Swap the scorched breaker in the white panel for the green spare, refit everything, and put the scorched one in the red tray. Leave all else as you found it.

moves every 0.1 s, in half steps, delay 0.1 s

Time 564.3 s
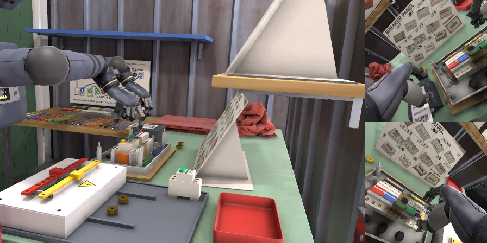C511 R461556519500600499598500478054t515513624i524581625m507581625r490541566l479539560e425506447 L462556577500600500402500521025t515473624i524433625m506433626r490460566l478461559e382513643

R513500547t500499500e503500546 L509498548500500500500
R505500520502500500500e501504522 L503498520
R502498504e500498506
L500502500
L500500500
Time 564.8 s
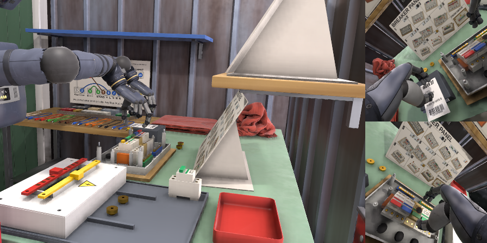C511 R463556528500600500598500478055t515512624i524582625m507582625r490541566l479539560e426506453 L463556586500600500402500521025t515473624i524433625m506433626r490460566l478461559e379513644

R500500500
R500508500
R500522498
R500540498
R500552498
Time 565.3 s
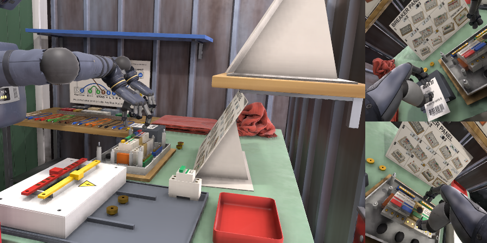C511 R463559528500600500598500478056t515512624i524582625m507582625r490541566l479539560e426509453 L463556586500600500402500521025t515473624i524433625m506433626r490460566l478461559e379513644

R498552498
R498544500
R500530500
R500516500
hold
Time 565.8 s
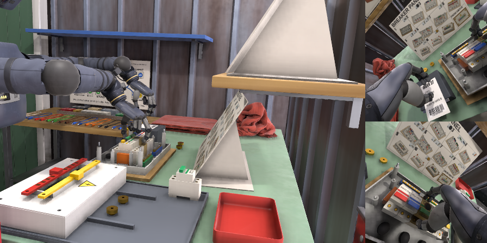C511 R463570528500600500598500478056t515512624i524582625m507582625r490541566l479539560e426514453 L463556586500600500402500521025t515473624i524433625m506433626r490460566l478461559e379513644

hold
Rt500505500i500496500m500496500
Rt500512500i500488500m500488500
Rt500512500i500488500m500488500
Rt500502500i500499500m499499500
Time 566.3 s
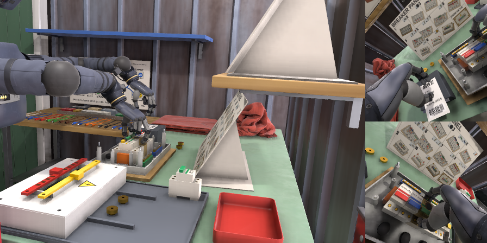C511 R463570527500600500598500478041t515518625i524575626m507575626r490541566l479539560e426514453 L463556586500600500402500521025t515473624i524433625m506433626r490460566l478461559e379513644

Rt501515497i499494499m499495498r500500498l500501498
Rt502528492i498488497m499489495r500500497l501500497
Rt503535489i498483496m500484494l501500497
Rt503533490r500500497l501501497
Rt503534489i499481496m499482495r500500497l501500497
